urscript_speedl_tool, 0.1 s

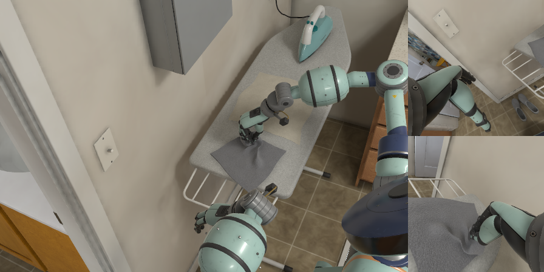R 66 1171 1042, 0 100 2, -100 -1 6, 0, tips 15 39 124, 21 45 124, 8 51 127, -13 47 121. L -35 1035 609, 0 100 0, 89 0 -46, 96, tips 15 12 123, 21 -106 124, 4 -106 125, -13 -107 122. Camera 2097, -6 74 67, 100 8 0

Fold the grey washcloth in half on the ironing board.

speedl(in_tool([0.034, -0.038, 0.032, 0.00, -0.01, -0.56]), a=5) # right
rq_move(254) # right
set_thumb([0.000, 0.000, 0.000]) # right
set_index([0.000, 0.000, 0.000]) # right
set_middle([0.000, 0.000, 0.000]) # right
set_ring([0.000, 0.000, 0.000]) # right
speedl(in_tool([0.000, 0.000, 0.000, 0.00, 0.00, 0.00]), a=5) # left
rq_move(0) # left
set_thumb([0.000, 0.000, 0.000]) # left
set_index([0.000, 0.000, 0.000]) # left
set_middle([0.000, 0.000, 0.000]) # left
set_ring([0.000, 0.000, 0.000]) # left
